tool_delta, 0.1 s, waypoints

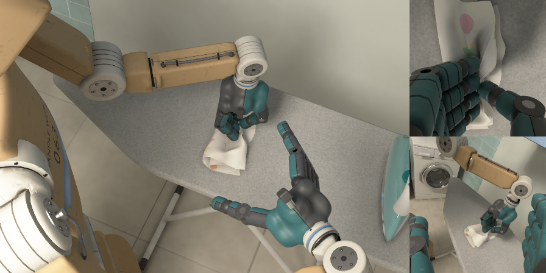R 157 1035 534, -48 34 81, 74 -34 58, 156, tips 0 -96 181, 43 93 184, 14 93 184, -14 93 184, -43 93 184. L 157 1313 833, 1 100 0, 99 -1 -17, 0, tips 0 14 179, 43 -7 183, 14 -7 183, -14 -7 183, -43 -7 183. Camera 2240, 4 86 51, 100 -5 0

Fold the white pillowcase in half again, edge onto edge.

R500500500500499500500t500500500i500500500m500500500r500500500l500500500 L499504503500500500501t500499500i500496500m500496499r500496500l500496499
